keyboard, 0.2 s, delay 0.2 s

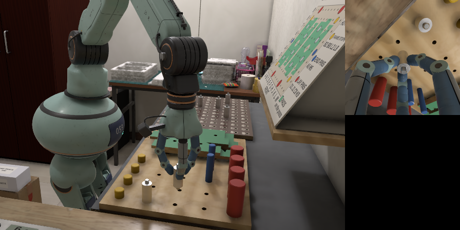R 25 337 613, 1 100 0, -12 0 99, 15, tips 0 -14 146, 14 9 146, -14 8 146. Base. Camera 1311, 1 32 95, 100 -3 0

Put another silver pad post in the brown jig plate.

> d14 r3 w46 z10 thumb 0 2 -2 index -3 -2 -4 middle 3 -1 -4
